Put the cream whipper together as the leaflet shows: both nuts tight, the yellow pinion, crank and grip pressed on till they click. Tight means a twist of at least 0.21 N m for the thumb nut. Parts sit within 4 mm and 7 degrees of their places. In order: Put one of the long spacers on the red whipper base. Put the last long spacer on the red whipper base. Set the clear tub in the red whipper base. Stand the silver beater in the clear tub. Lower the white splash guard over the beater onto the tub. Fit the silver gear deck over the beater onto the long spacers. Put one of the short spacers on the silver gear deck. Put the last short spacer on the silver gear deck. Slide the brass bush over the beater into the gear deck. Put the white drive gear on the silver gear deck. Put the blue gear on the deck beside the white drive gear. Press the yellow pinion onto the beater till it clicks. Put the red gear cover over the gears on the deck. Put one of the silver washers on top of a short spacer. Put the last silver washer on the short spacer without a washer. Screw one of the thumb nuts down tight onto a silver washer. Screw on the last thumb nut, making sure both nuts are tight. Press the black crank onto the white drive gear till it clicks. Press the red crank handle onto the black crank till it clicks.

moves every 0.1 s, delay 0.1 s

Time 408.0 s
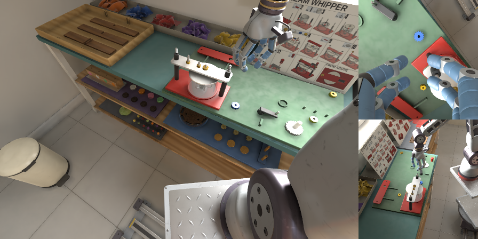C556 R558582360500600500406500466027t518478647i518521647m482522647r482479647e550466282 E495556

R544508473500498500500
R544509473500497500500
R543511474500497499500
R542514474499497499500
R542518475499497499500
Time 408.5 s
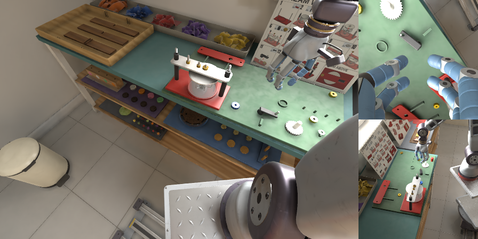C556 R582587345500600500408500461028t518478647i518522647m482522647r482478647e555465277 E495556

R540522476500498499500
R534529478500498499500
R528534482
R518533489500499500500
R508529496
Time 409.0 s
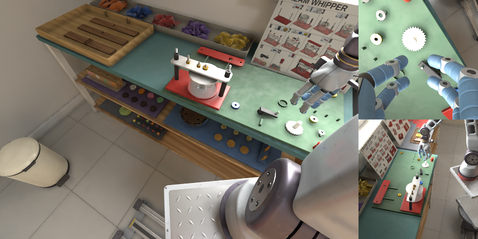C556 R602600333500600500410500457028t518478647i518522647m482522647r482478647e566467282 E495556

R502522499
R500514499
R500506500500500499500
hold
R500500500
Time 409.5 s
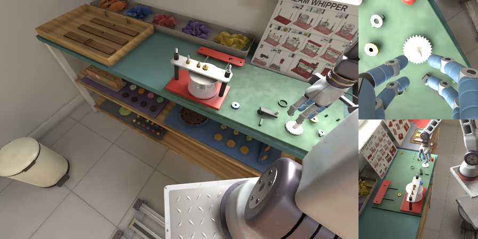C556 R604611332500600500410500457028t518478647i518522647m482522647r482478647e572470288 E495556

hold
R500501500
R500506500
R500511500
R500516500
R500518500
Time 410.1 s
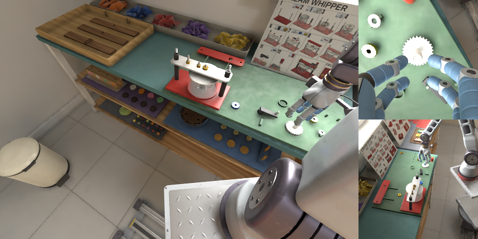C556 R604614332500600500410500457028t518478647i518522647m482522647r482478647e573471290 E495556

R500515500
R500509500
R500504500
hold
hold
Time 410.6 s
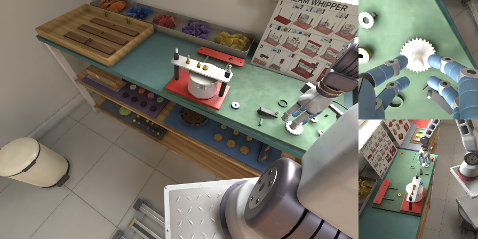C556 R604620331500600500410500457028t518478647i518522647m482522647r482478647e577474295 E495556

Rt500504500i500496500m500496500r500504500
Rt500505500i500495500m500495500r500505500
Rt500505500i500495500m500494500r500505500
Rt500505500i500495500m500494500r500505500
Rt500505500i500495500m500494500r500505500
Rt500505500i500495500m500494500r500505500
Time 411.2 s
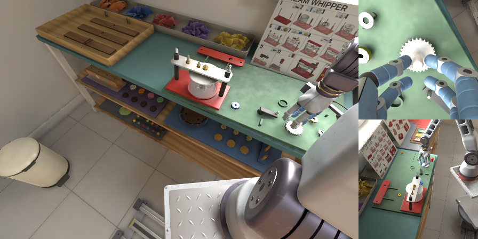C556 R604620331500600500410500457016t518484647i518516647m482516647r482483647e577474295 E495556

Rt500500499i500499500m500494500r500505500
Rm500494500r500505500
Rm500494500r500505500
Rr500505499
Rt500499500i500498499m500498499
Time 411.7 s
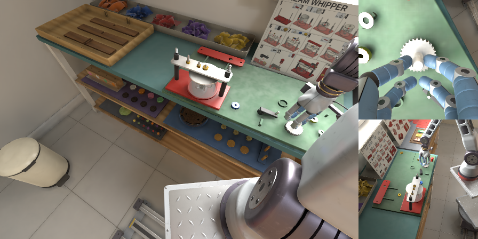C556 R604619331500600500410500457014t518485646i518515647m482507647r482491647e577474295 E495556

Rt500504499i500492497m500493496r500506497
Rt500508497i500486494m500487493r500512494
Rt500512495i500483492m500484491r500516492
Rt500511496i500484493
R500498500
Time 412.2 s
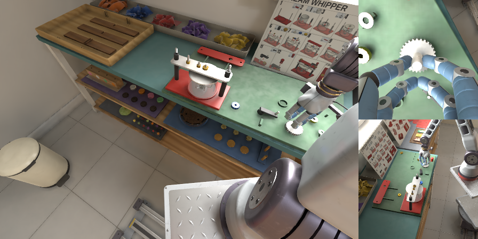C556 R604620331500600500410500457011t518486646i518512646m482504646r482493646e577474295 E495556

R500493500i500485494m500485493
R500491500
R500492500
R500495501
hold
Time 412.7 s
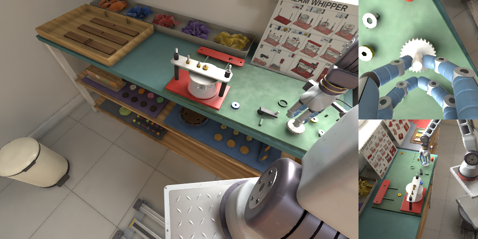C556 R604617331500600500410500457010t518486646i518512646m482504646r482493646e575473293 E495556

hold
hold
R500492500
R498482500
R493468503500499500500
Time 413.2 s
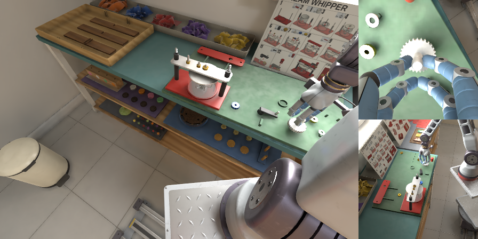C556 R604613332500600500410500457010t518486646i518512646m482504646r482493646e574472291 E495556

R488459507500497500500
R480456512500496500500
R472460516499495500500
R466465520499494501500
R463470522500493501500
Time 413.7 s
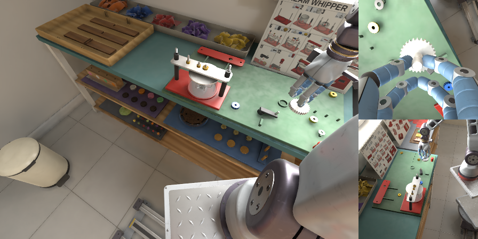C556 R594592338501600500413501451010t518486646i518512646m482504646r482493646e561465279 E495556

R460474523500492501500
R458477523500492500500
R457481524500492500500
R456483525500492501500
R455486525500492501500
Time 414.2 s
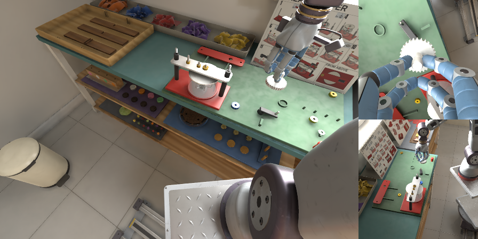C556 R571579350501600499421501439010t518486646i518512646m482504646r482493646e552464274 E495556

R455487525501492501500
R454489525501492501500
R454490525500492501500
R454491525500491501500
R455492526500491501500
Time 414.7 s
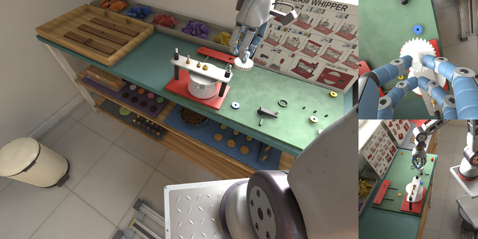C556 R546573364501600500431501427010t518486646i518512646m482504646r482493646e547465280 E495556

R455493526500492501500
R455493526500492501500
R454494526501492500500
R454497526500492500500
R456503525500492501500
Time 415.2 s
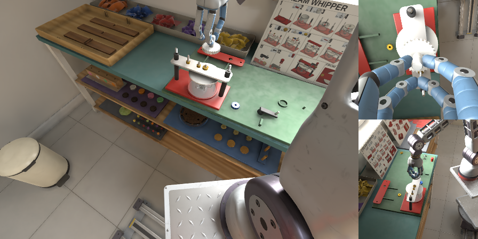C556 R521569378501600500444501417010t518486646i518512646m482504646r482493646e540469292 E495556

R461510522500492501500
R473518515501495501500
R485523508501497500500
R494520503
R498514501
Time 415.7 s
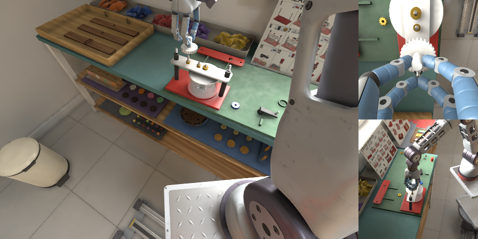C556 R505577386501600500453501412010t518486646i518512646m482504646r482493646e532475304 E495556

R501506500
hold
hold
hold
R500503501
R500507501
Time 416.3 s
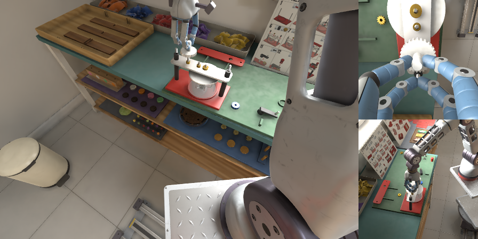C556 R506580386501600500453501412010t518486646i518512646m482504646r482493646e531476305 E495556

R501508500
R501506500
R500505500
R500505500
Rt500511495i500486494
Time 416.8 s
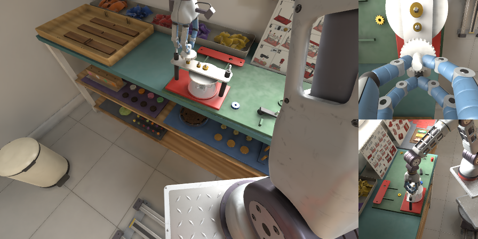C556 R506583386501600500453501412010t518486646i518512646m482504646r482493646e531476307 E495556

hold
hold
R500503500
R499507500
R499510500
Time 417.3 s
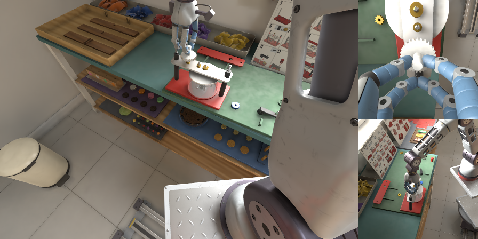C556 R506585387501600500453501412010t518486646i518513646m482504646r482493646e531477307 E495556

R500509500
R501507500
R500505500
hold
hold
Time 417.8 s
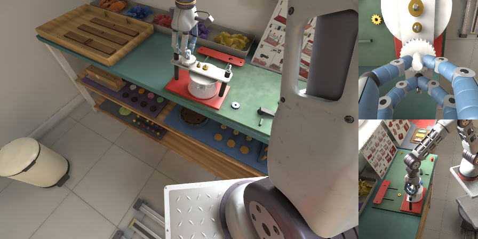C556 R506589386501600500453501412010t518486646i518513646m482504646r482493646e530478309 E495556

hold
Rt500505498i500493498m500492497r500508497
Rt500501500i500499500m500499500r500501500
R500498500t500499500i500501500m500501500r500499500
R500495500
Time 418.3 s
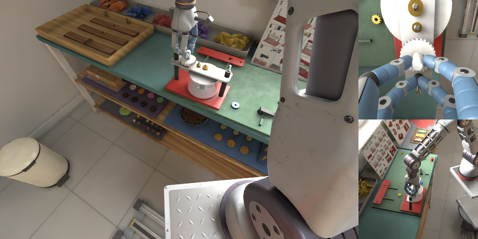C556 R506588386501600500453501412012t518485646i518514647m482505647r482492646e530478309 E495556

R500490500t500499499i500500499m500501499r500499499
R500486500i500501499
R500487500t500495500i500505500m500505500r500495500
R500490500t500491500i500508500m500512500r500488500
R500495500t500493501m500514501r500488501
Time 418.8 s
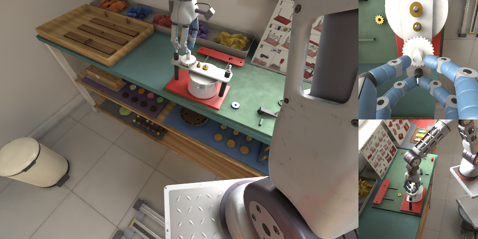C556 R506583386501600500453501412020t518482646i518517646m482509646r482489646e531476307 E495556

Rt500497501i500503501
Rt500501501
Rt500502500m500503500
R500499500t500499500i500502500m500504500r500497500
R502492499t500495500i500506499m500506500r500494500
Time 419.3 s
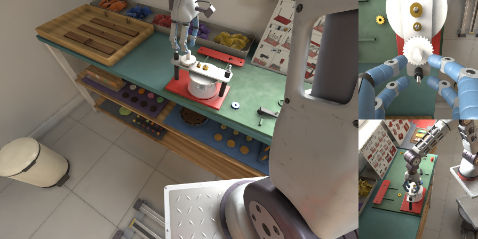C556 R506582386501600500453501412028t518478647i518522647m482521647r482479646e531476306 E495556

R505484497t500493500i500508499m500508500r500492500
R515475491i500506500
R525470484500501501500t500497500
R534471478
R539477475500501500500
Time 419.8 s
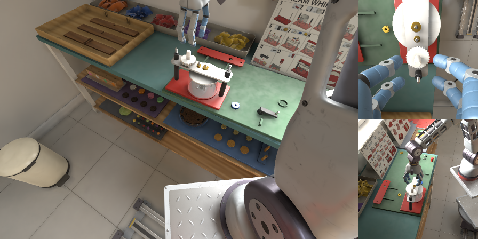C556 R514570381500600501452501412043t518471647i518529647m482530647r482471647e535472299 E495556

R543483473
R545488472499501500500
R545498472499502500500
R543509473
R537524476
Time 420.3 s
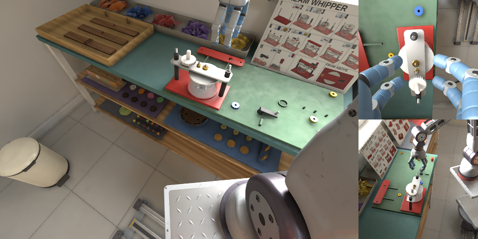C556 R537565367499600501450500413043t518470647i518530647m482530647r482470647e545465281 E495556

R531535480499501499500
R524544484
R518549487
R512551491
R509552495
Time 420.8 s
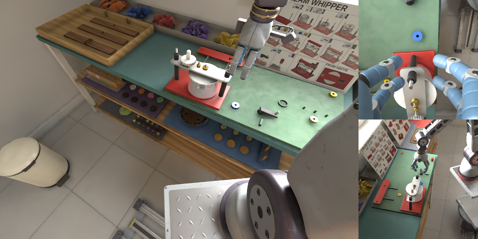C556 R552587357500600499449499414043t518470647i518530647m482530647r482470647e548465282 E495556

R506551497
R503549498
R501542498
R501534499
R501523500
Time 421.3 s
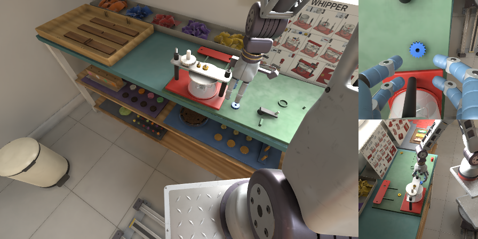C556 R554612356500600499449499414043t518470647i518530647m482530647r482470647e550472300 E495556

R500514500
R500506500
hold
hold
hold
R500504500
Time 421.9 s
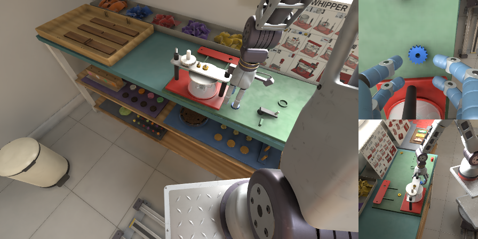C556 R554618356500600500449500414043t518470647i518530647m482530647r482470647e551475306 E495556

R499510500
R499514501
R500514500501501500500
R500511500
R500507500500500500500
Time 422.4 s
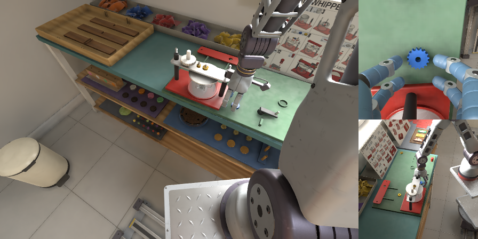C556 R554624356500600500448500414043t518470647i518530647m482530647r482470647e551477311 E495556

hold
R500501500
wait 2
Rt500502500i500498500m500498500r500502500
Rt500505500i500495500m500495500r500505500
Rt500505500
Rt500505500i500495500m500495500r500505500
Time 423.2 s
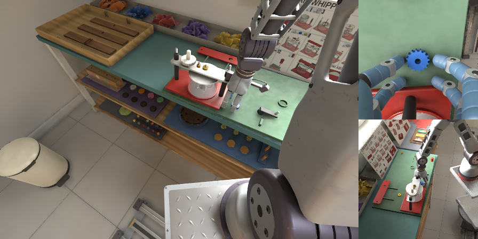C556 R554625356500600500449500414039t518474647i518529647m482527647r482473647e551478312 E495556

Rt500505500i500494500m500495500r500505500
Rt500505500m500495500r500505500
Rt500505500i500494500m500495500r500505500
Rt500505500i500494499m500495500r500505500
Rt500501500i500498499m500495500r500505500
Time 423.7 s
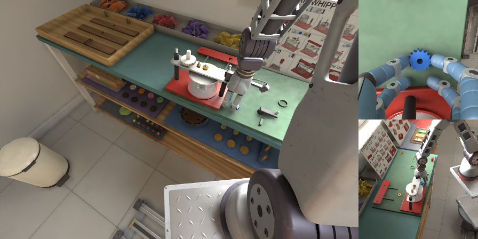C556 R554625356500600500448500414029t518480647i518526647m482520647r482480647e551478312 E495556

Rm500495500r500505500
Rm500495500r500505500
Ri500499500m500495500r500505500
Rm500495500r500505500
Rm500495500r500505500
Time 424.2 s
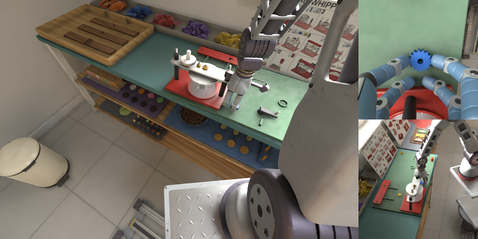C556 R554625356500600500449500414030t518481647i518526647m482513647r482487647e551478312 E495556

Rm500495500r500505500
Rm500495500r500505500
Rm500495500r500505500
Rt500505498i500493498m500495497r500505497
Rt500510497i500486496m500489494r500511494
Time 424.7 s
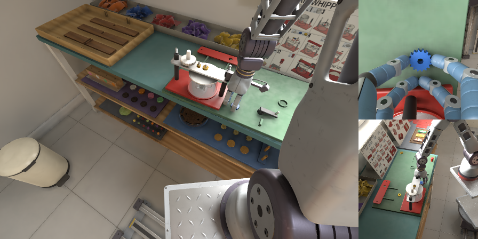C556 R554625356500600500449500414030t518481647i518526647m482507647r482493647e551478312 E495556

Rt500513495i500482494m500485491r500515491
Rr500514493
Rt500509497i500485496m500488495r500512495
Rt500504499i500492498m500495498r500505498
R500496500
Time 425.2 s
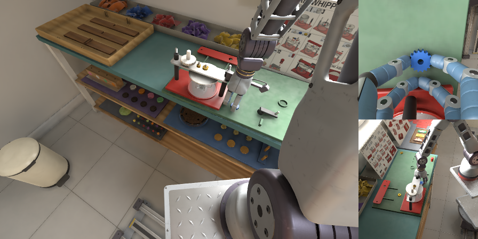C556 R554625356500600500449500414026t518483646i518525646m482506646r482495646e551478312 E495556

R500492500
R500491500t500506498
R500493500
R500496500
hold
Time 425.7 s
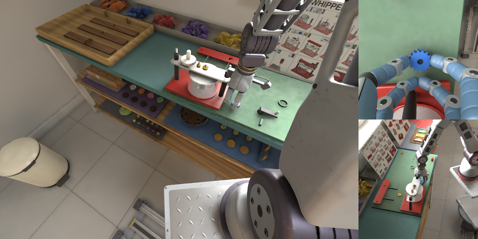C556 R554621356500600500449500414027t518482647i518525646m482506646r482494646e551477310 E495556

hold
R500491500
R500481500
R499466500500501500500
R499455501500502500500
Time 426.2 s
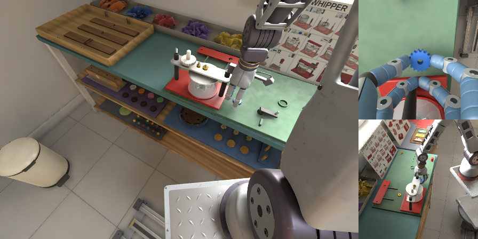C556 R554616356500600500448500414027t518482647i518525646m482506646r482494646e550475306 E495556

R499447501500503500500
R498446502500504500500t500507498i500490498m500492497r500507497
R497445502500506500500t500508497i500489497m500491496r500509496
R497446503499509500500t500509497i500487497m500489495r500511495
R495446504499513500500t500510496i500485496m500488494r500512494
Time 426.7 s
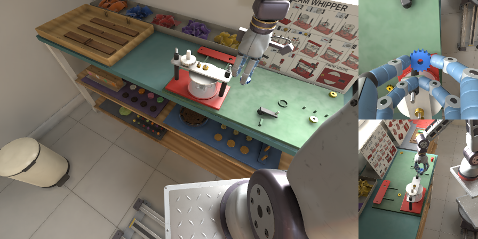C556 R553587357500600501441501419026t518483647i518525646m482506646r482494646e549466284 E495556

R492447506499518501500t500511496i500483495m500486493r500514493
R490454508500525501500
R488465510500531500500t500512496m500486493
R487480511499534500500
R486493512499535500500i500483495
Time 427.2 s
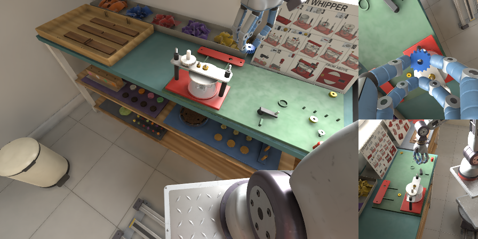C556 R547562361500600501412500453026t518483647i518524646m482506646r482495645e547464273 E495556

R485504511500536500500
R485510510500536500500
R486512511500536500500
R486513512500536500500
R485513511501536500500
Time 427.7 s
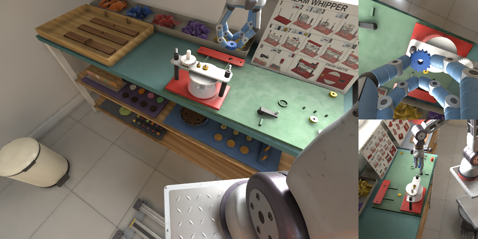C556 R539566367501600500402501518025t518483647i518524646m482506646r482495645e546465280 E495556

R485513511501536501500
R486512511501536501500
R486513511500537500500
R485513511500536500500
R486514511500536500500
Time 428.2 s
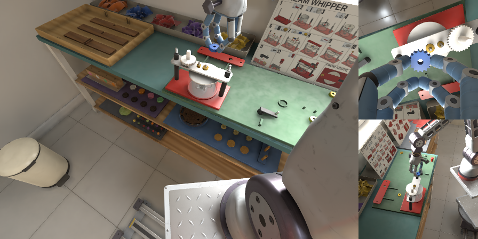C556 R531573373500600500436500577025t518483647i518524646m482506646r482495645e543467288 E495556

R486515510500536500500
R485518510500535500500
R489523509501528500500
R493525506501519501500
R496520503500510501500
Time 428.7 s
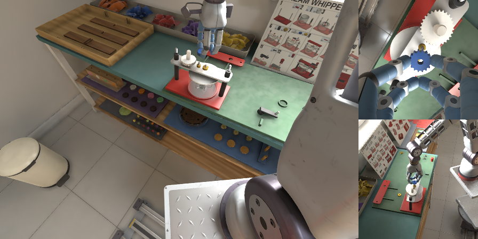C556 R525583378501600500490500599025t518483647i518524646m482506646r482495645e539471298 E495556

R499514501t500510496i500485496m500488494r500512494
R500507500t500506498i500491498m500493497r500507497
Rt500505498i500492498m500495498r500505498
hold
hold
R500503499
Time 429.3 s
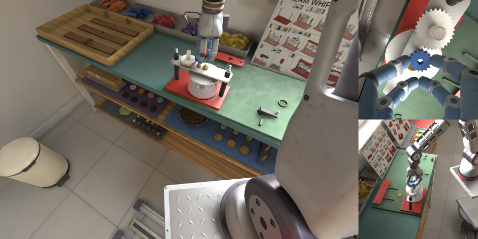C556 R524588379500600500495500600027t518482647i518525647m482506646r482494646e539473302 E495556

R499506499
R499507500
R500506500
R500505500
R500504500
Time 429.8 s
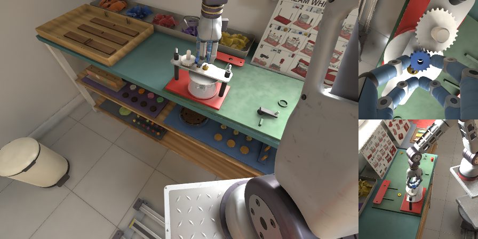C556 R524591379500600500495500600027t518482647i518525647m482506646r482494646e538473303 E495556

hold
hold
hold
R500502500
R500505500
R500505500
